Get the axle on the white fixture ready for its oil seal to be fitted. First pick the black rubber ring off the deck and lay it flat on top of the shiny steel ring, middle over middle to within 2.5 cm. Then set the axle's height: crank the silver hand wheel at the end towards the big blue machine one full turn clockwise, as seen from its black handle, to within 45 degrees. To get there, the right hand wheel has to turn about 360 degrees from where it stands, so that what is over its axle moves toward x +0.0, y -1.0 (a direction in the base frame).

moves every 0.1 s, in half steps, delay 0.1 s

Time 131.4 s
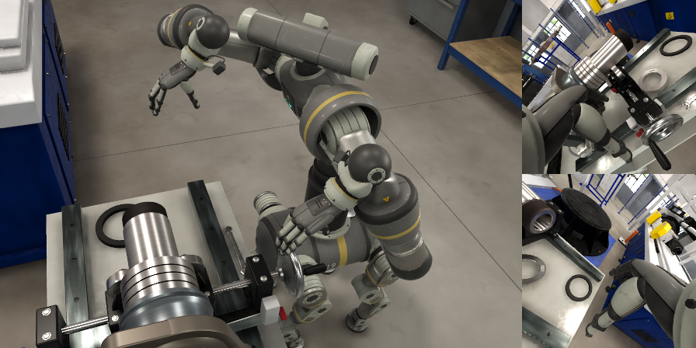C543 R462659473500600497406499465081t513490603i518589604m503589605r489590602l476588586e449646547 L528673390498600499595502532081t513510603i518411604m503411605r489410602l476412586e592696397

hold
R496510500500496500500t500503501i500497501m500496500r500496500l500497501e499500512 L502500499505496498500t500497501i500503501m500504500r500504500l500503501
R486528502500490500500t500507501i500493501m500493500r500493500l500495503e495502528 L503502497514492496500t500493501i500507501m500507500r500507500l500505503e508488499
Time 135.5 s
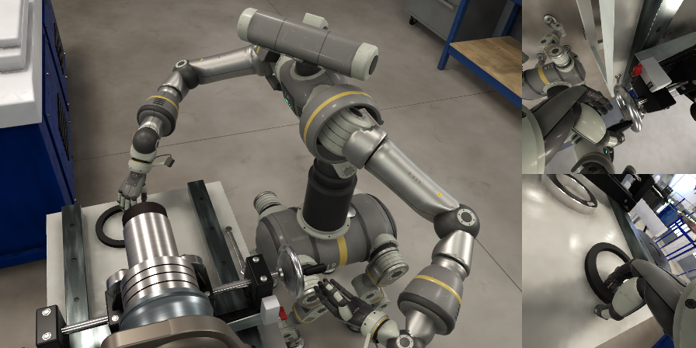C543 R427752479503600498466499406032t512516605i518562606m503560605r490560602l477565592e452696574 L545714388432457559516412455042t513488605i518433605m503433605r490433602l477431592e621689416

Rt500505500i500493500m500495500r500495500l500496500
Rt500505500i500493500m500495500r500495500l500496500
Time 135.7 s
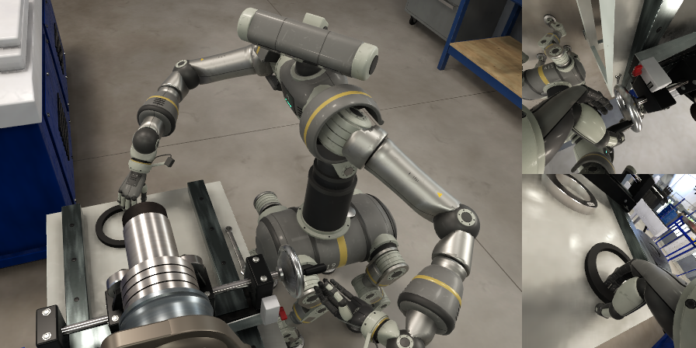C543 R427752479503600498466499406027t512518605i518558606m503557605r490557602l477562592e452696574 L545714388432457559516412455042t513488605i518433605m503433605r490433602l477431592e622689416

Rt500505500i500493500m500495500r500495500l500496500
Rt500506500i500492500m500494500r500500499l500495500
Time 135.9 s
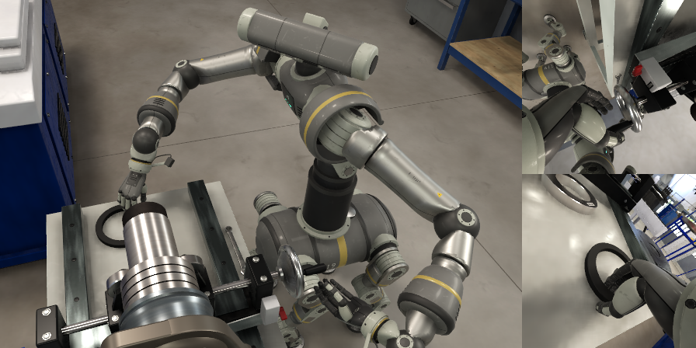C543 R427752479503600498467499406021t512521605i518555606m503554606r490555603l477560592e452696574 L545714388432457559516412455042t513488605i518433605m503433605r490433602l477431592e622689416

Rt500505500i500492499m500494500l500495500
Rt500506500i500492499m500499500r500502500l500494500
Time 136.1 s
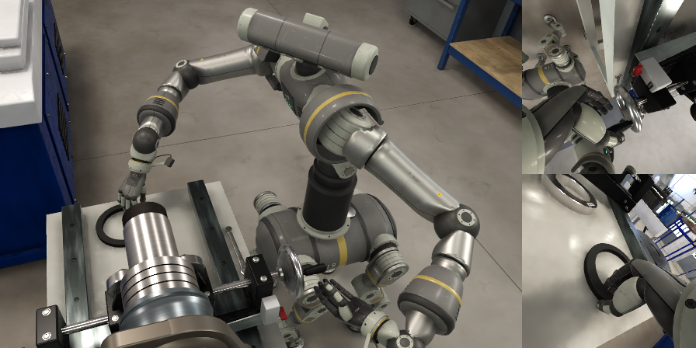C543 R427752479503600497467498406015t513523605i518552607m503551606r490555602l477556592e452696574 L545714388432457559516412455042t513488605i518433605m503433605r490433602l477431592e621689416

Rt501508497i500493497m500497498r500500501l500493500
Rt502520493i499488495m500495497r500498500l500491500
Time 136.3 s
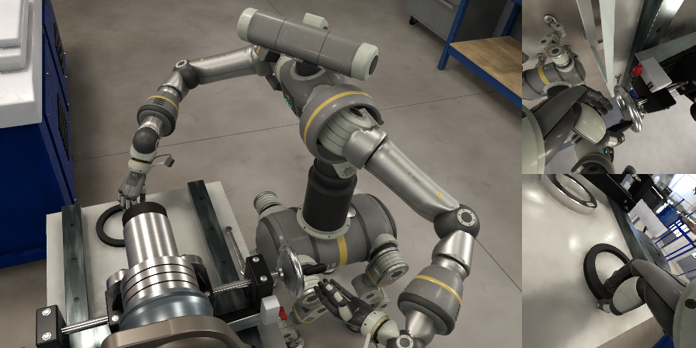C543 R427752479503600497467498406014t512523605i518550607m503551606r490556602l476554592e452696574 L545714388432457559516412455042t513488605i518433605m503433605r490433602l477431592e621689416

Rt503529487i499482492m500491496r500496499
Rt503529487r500496499
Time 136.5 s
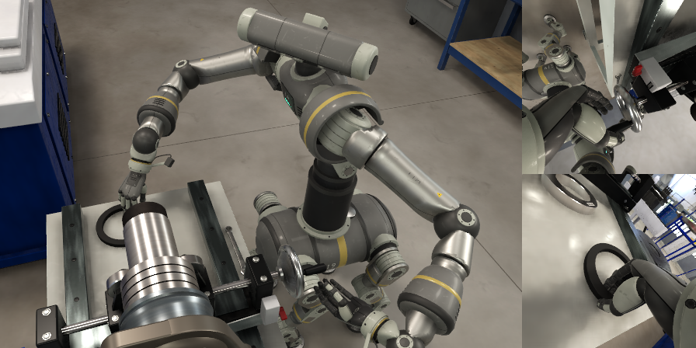C543 R427752479503600498466499406013t513525604i518550606m503550605r490554602l476547592e452696574 L545714388432457559516412455042t513488605i518433605m503433605r490433602l477431592e621689416

R501492502498500501500t503529487i498482492m501490496
R500474500495500502500m501491496r500497499
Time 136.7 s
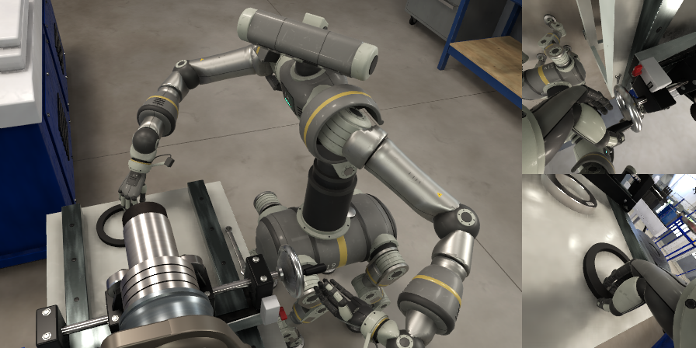C543 R427752479503600497466498406012t514525604i521550606m503550605r490553602l476545592e452696574 L545714388432457559516412455042t513488605i518433605m503433605r490433602l477431592e621689416

R499442498487500506500i496482492
R502414499480500509500t502524490i497483493m500492496e500472533
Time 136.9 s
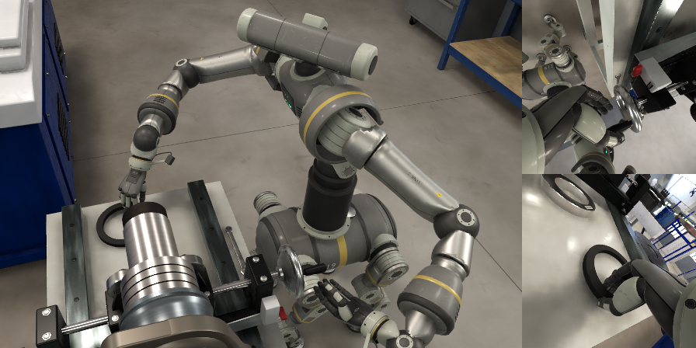C543 R427748479501600495466495406012t514526604i519550606m504550606r489554602l476545592e452695575 L545714388432457559516412455042t513488605i518433605m503433605r490433602l477431592e621689416

R516412486477500508500m500491496 Le499506503
R535424465481500506500t501524490i499481493
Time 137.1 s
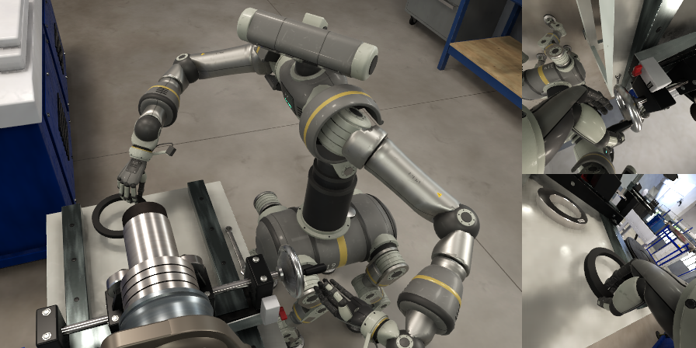C543 R427741478499599489467489406011t514527604i518551606m504551606r489553602l476545592e452693579 L545714388432457559516412455042t513488605i518433605m503433605r490433602l477431592e622689416

R552454444488500503500t501526488i500479491m500489495
R563476430493500503500i500478491e500510447
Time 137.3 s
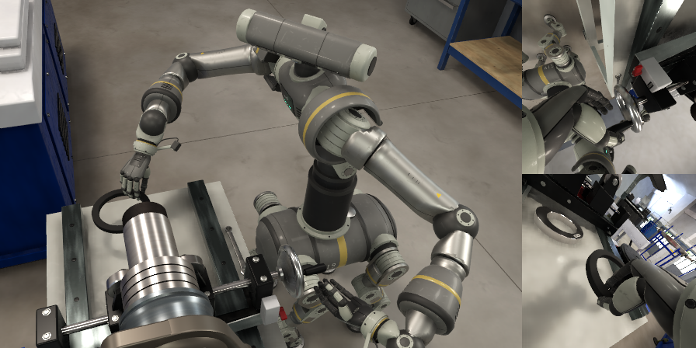C543 R431732473496598481467480408011t514527604i517552607m504551606r489553602l476545592e451692579 L545714388432457559516412455042t513488605i518433605m503433605r490433602l477431592e621690416

R571496424
R571500420
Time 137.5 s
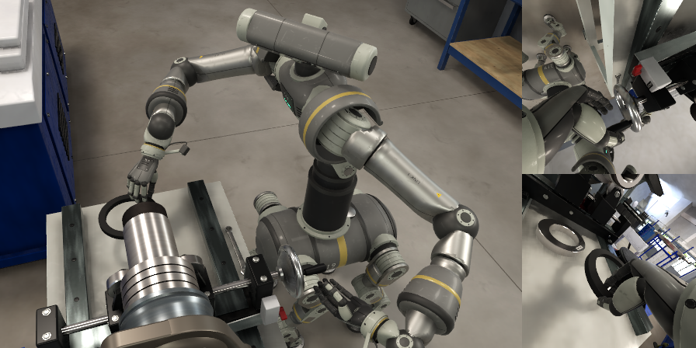C543 R439730465495598479467478408011t514527604i518552607m503550606r489553602l476545592e451693574 L545714388432457559516412455042t513488605i518433605m503433605r490433602l477431592e621689416

R571502418
R569498419t500525489e507514413
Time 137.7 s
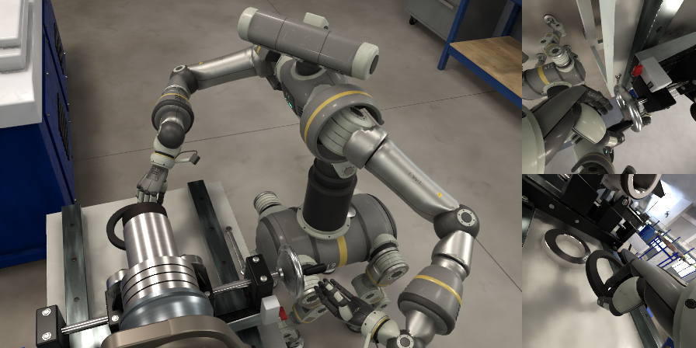C543 R446731456495598479467479408011t514527604i517552607m503550606r489553602l476545592e451696565 L545714388432457559516412455042t513488605i518433605m503433605r490433602l477431592e621689416

R570496421
R569500419
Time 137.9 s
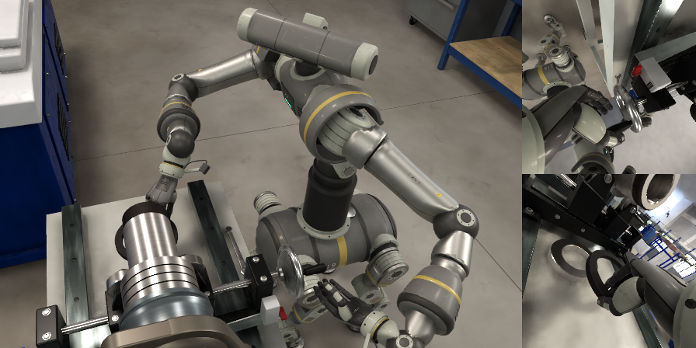C543 R454730447495598479467479408011t514527604i517552607m503550606r489553602l476545592e452697556 L545714388432457559516412455042t513488605i518433605m503433605r490433602l477431592e621689416

R566514422
R558524430t499525489m501489494e527518424
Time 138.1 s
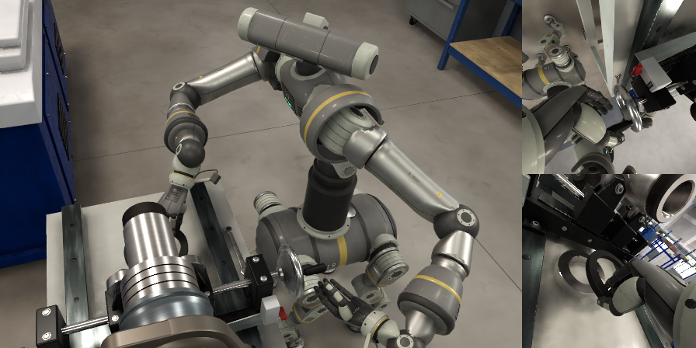C543 R461731438495598479467479408011t514527604i517552607m503550606r489553602l476545592e454699546 L545714388432457559516412455042t513488605i518433605m503433605r490433602l477431592e622689416

R544532447
R527536468
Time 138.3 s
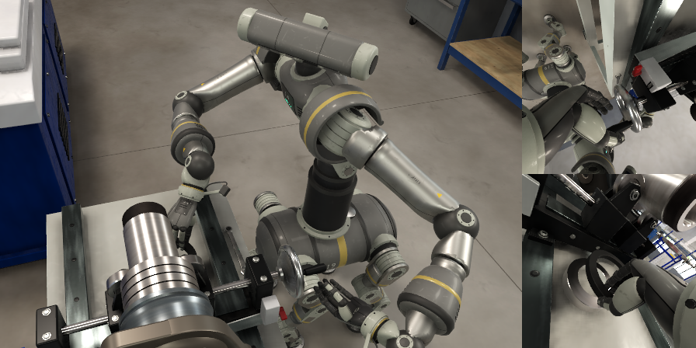C543 R467734431495598479467479408011t514527604i517551607m503550606r489553602l476545592e457701537 L545714388432457559516412455042t513488605i518433605m503433605r490433602l477431592e621689416

R514526487
R505510496
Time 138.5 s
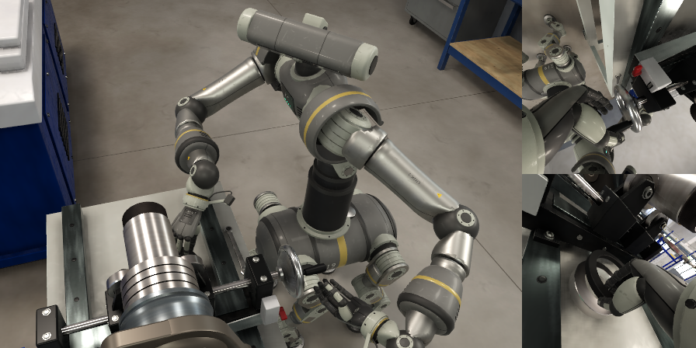C543 R470738428495598479467479408011t514527604i517551607m503550606r489553602l476545592e460703533 L545714388432457559516412455042t513488605i518433605m503433605r490433602l477431592e621689416

hold
Rt498525489r501497499
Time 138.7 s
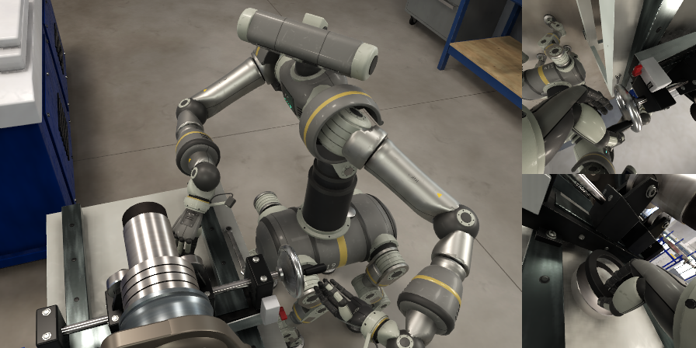C543 R470739428495598479467479408011t514527604i517551607m503550606r489553602l476545592e460704533 L545714388432457559516412455042t513488605i518433605m503433605r490433602l477431592e621689416

hold
R501508502
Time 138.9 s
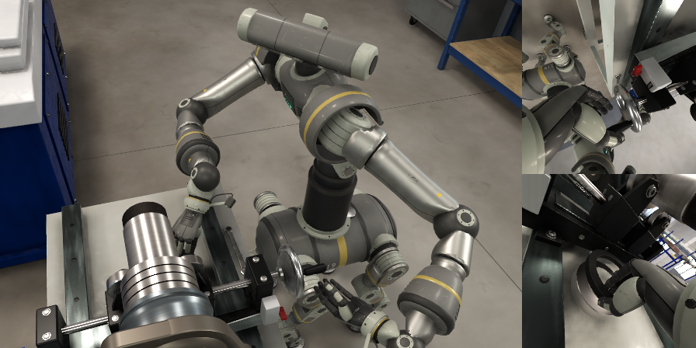C543 R470739428495598479467479408011t513527604i517551607m503550606r490553602l476545592e460704533 L545714388432457559516412455042t513488605i518433605m503433605r490433602l477431592e621689416

R501522502
R498532501
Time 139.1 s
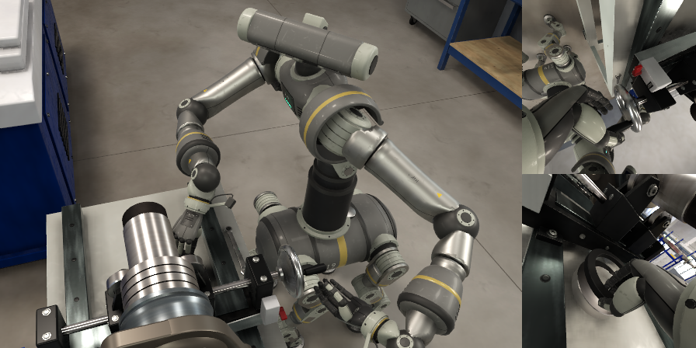C543 R470740428495598479467479408011t512527604i517551606m503550606r490553602l476545592e460705533 L545714388432457559516412455042t513488605i518433605m503433605r490433602l477431592e621689416

R497532499
R500524500
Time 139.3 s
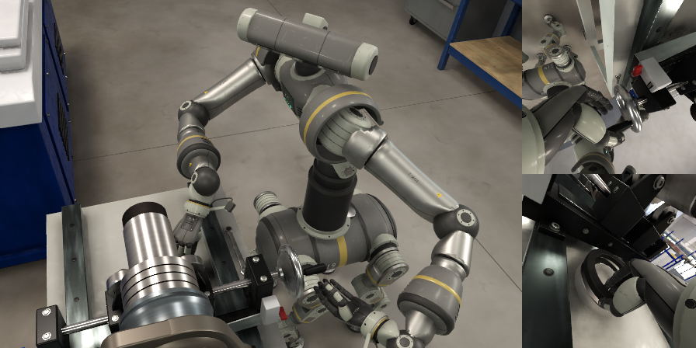C543 R470744428495598479467479408011t512527604i517550606m503550606r490553602l476545592e461706533 L545714388432457559516412455042t513488605i518433605m503433605r490433602l477431592e621689416

hold
hold
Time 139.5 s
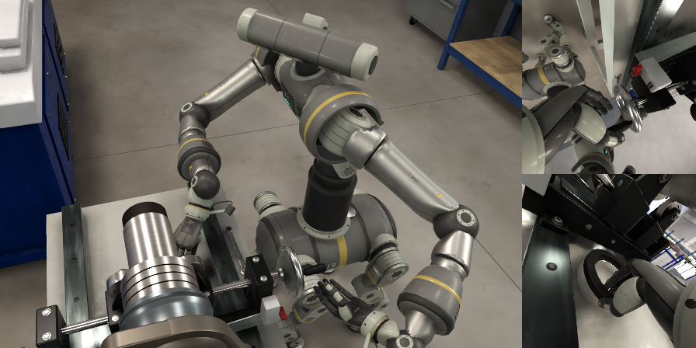C543 R470746428495598479467479408011t512527604i517551606m503550606r490553602l476545592e462708533 L545714388432457559516412455042t513488605i518433605m503433605r490433602l477431592e621689416

hold
R500502500t500519493i500485494m501492496r500498499 L493494510t500498500i500502500m500502500r500502500l500502500
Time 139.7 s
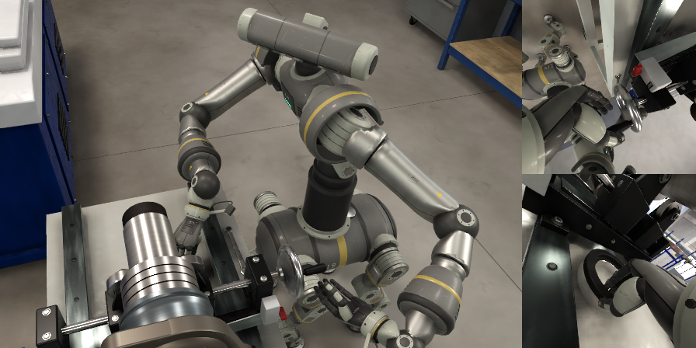C543 R470746428495598479467479408011t512527604i517550606m503550606r490553602l476545592e462708533 L545714388432457559516412455042t513488605i518433605m503433605r490433602l477431592e621689416

Rt500505499i500496499m500498499r500499500 L487484521t500495500i500505500m500505500r500505500l500505500
Rt500499500i500501500m500501500r500501500 L482476532m500505500r500505500l500505500e513518525
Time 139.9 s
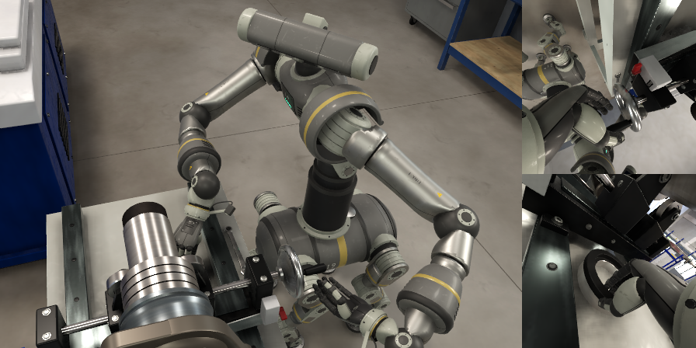C543 R470746428495598479467479408012t512526604i517551606m503551606r490554602l476545592e462708533 L544713389432457559516412455040t513487605i518434605m503434605r490434602l477433592e622689416

Rl500501500 L479470540t500495500i500505500m500505500r500505500l499505500e513526529
Rm500501500r500501500l500502500 L476468544t500496500i500505500m500505500r500505500l499505500
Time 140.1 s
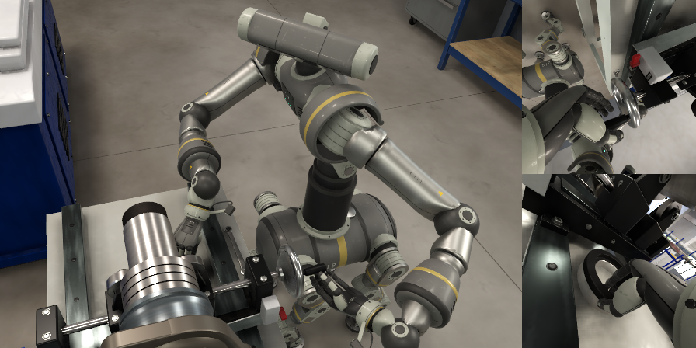C543 R470746428495598479467478408015t512525604i517552607m503552606r490555602l476545592e462708533 L542710393432457559516412455033t513483605i518438605m503438605r490437602l477436592e623691419

R500498500t500499500i500501500r500501500l500502500 L475470542t500496500i500505500m500505500r500505500l500505500
R500484500t500497500i500503500m500503500r500503500l500504500 L478476534t500496500i500505500m500505500r500505500l500505500
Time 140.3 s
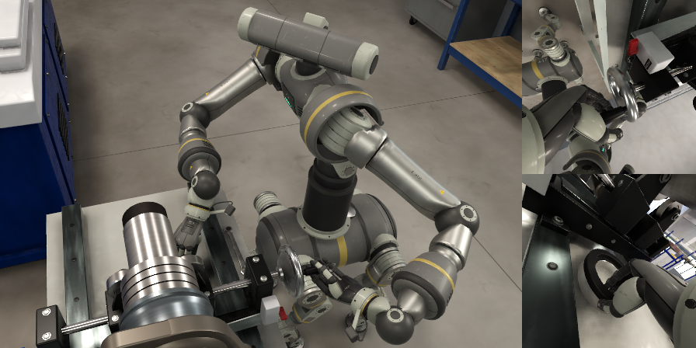C543 R470746428495598479467478408016t512524604i517553607m503553606r490555602l476546592e462708534 L539707398432457559516412455027t513481605i518441605m503441605r490440602l477439592e625692422

R501466502t500493500i500508499m500506499r500507500l500506500e487480499 L485482526t499496500i500505500m500505500r500505500l500505500e503510512
R507444516t500491500i500510498m500509499r500510500l500513500 L491490515t499495500i500505500m500505500r500505500l500505500
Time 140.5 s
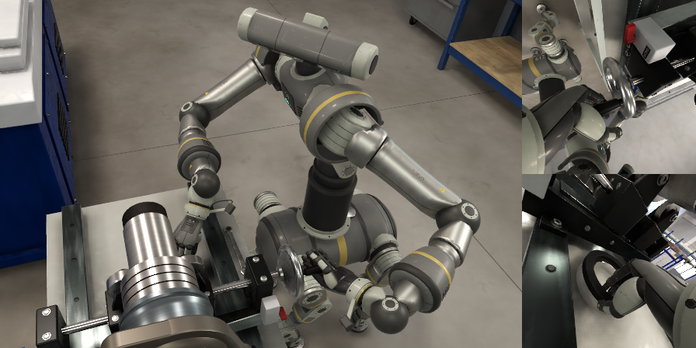C543 R470744428495598479467478408019t512522604i517555607m503554606r490557602l476548592e462707533 L537705401432457559516412455022t513479605i518444605m504444605r490444602l477443592e626692423

R515428533t500490501i501510499m500510500r500510500l500516500 Lt500495500i500505500m500505500r500505500l500505500
R521430552t501492501i501507500m500508500r500509500 Lt500495500i500505500m500505500r500505500l500505500
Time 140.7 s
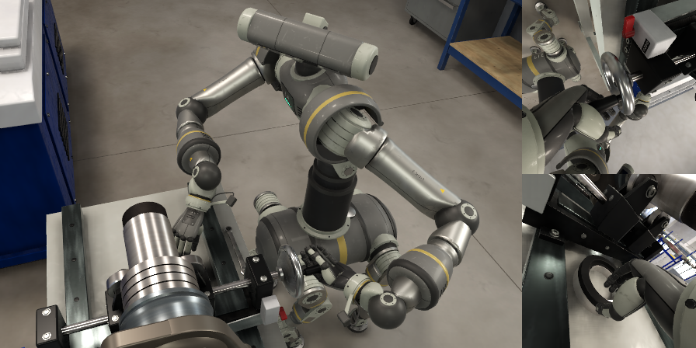C543 R470739429495598479467478408028t512518604i517560606m503558605r490562602l476553592e460705534 L536704403432457559516412455018t512477605i518447605m504446605r490446602l477445592e626693424

R525442561t501496500r500504500l501509499 Lt500495500i500505500m500505500r500505500l500505500
R519458553t501500500r500501500e482482532 Lt500495500i500505500m500505500r500505500l500505500
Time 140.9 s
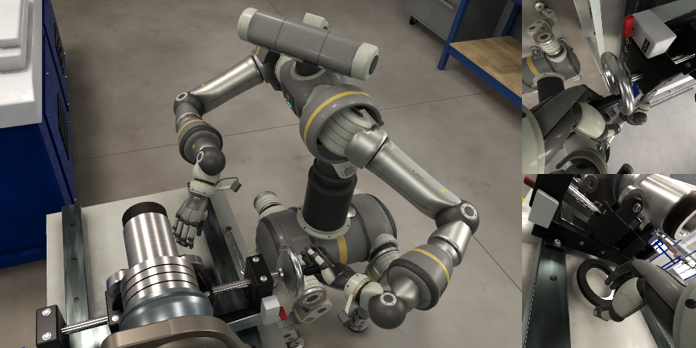C543 R474730436495598478467478408041t512512605i517566606m503565606r490569602l476565592e458702538 L536704403432457559516412455010t513473605i518450605m504450606r490450602l477449592e626693424

R511474534t500501500r500498500 Lt500495500i500505500m500506500r500505500l500505500
R506488517l500501500 Lt500495500i500506500m500506500r500505500l500505500
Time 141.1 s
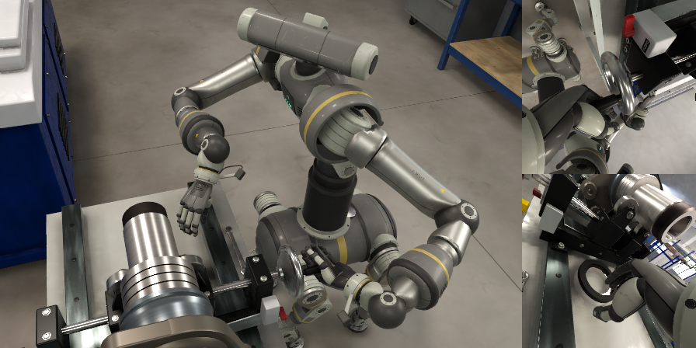C543 R475726441495597478467478408042t513511605i518566606m503566605r490569602l477568592e456701542 L536704403432457559516412455006t513471605i518453606m504453606r490452602l477451592e626693424

Lt500495500r500504500
Lt500497499i500503499m500501499r500504500l500504500
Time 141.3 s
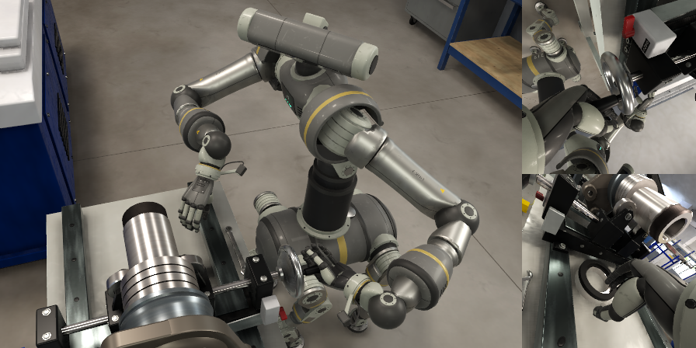C543 R476725443495598479467478408042t513512605i518566606m503566605r490568602l477569591e455700543 L536704403432457559516412455000t513467605i518455606m503457606r490456602l477455592e626693424

Lt501488495i499508496m500502498r500505500l500504500
Lt503478488i499514493m500505496
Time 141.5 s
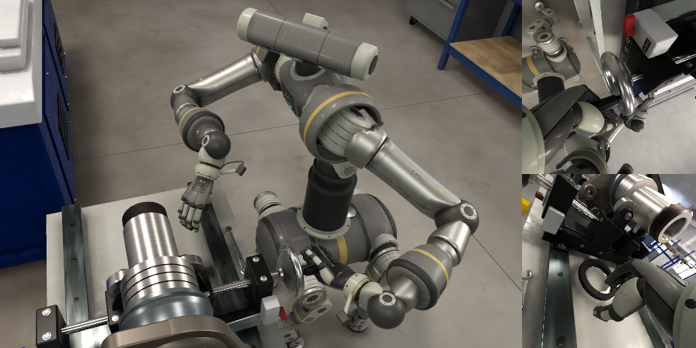C543 R476725443495598479467478408042t513512605i518566606m503566605r490568602l477569592e455700543 L536704403432457559515412454000t513465604i518455606m503458605r490458603l477457592e626694424

Lt504472483i498518490m501508496
L501494497m501507496l500501500
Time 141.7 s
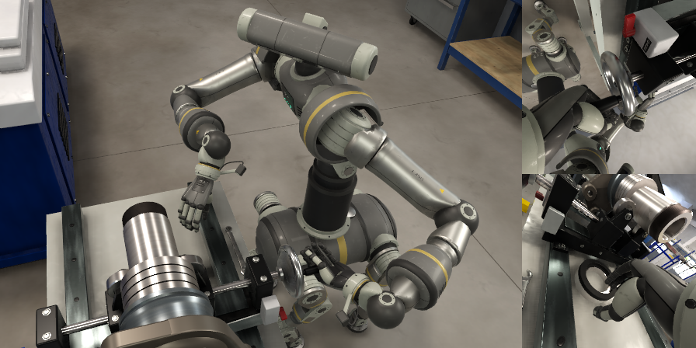C543 R476725443495598479467478408042t513512605i518566606m503566605r490568602l477569592e455700543 L536704403432457559516413454000t513459602i521458606m503459604r489461603l477459592e626694424

L495478509t504477486i495516491m501508496
L487464525t504479487m500509496
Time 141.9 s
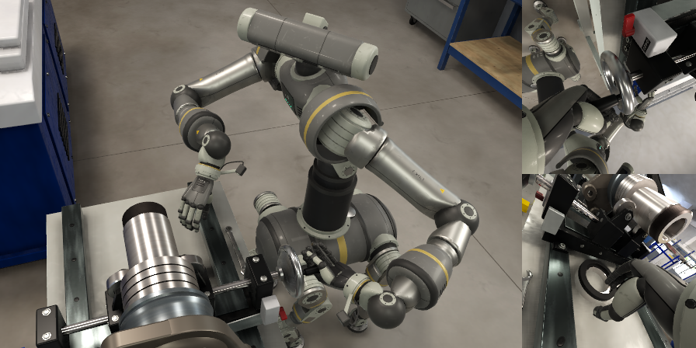C543 R476725443495598479467478408042t513512605i518566606m503566605r490568602l477569592e455700543 L536703403432457559516413454000t513456600i519459604m504459604r490462603l477460592e626694424

L482466539e506514517
L477466556e502528523
